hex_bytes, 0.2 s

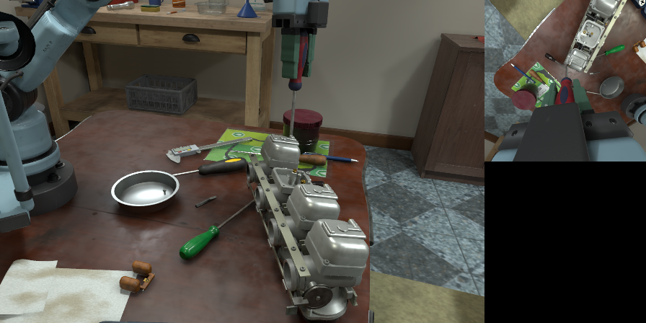R 103 170 662, 1 99 -13, -70 -9 -70, 32. Camera 424, 1 48 88, 100 -3 0

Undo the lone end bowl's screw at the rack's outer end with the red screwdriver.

8057F97FF7FF82FD72C43
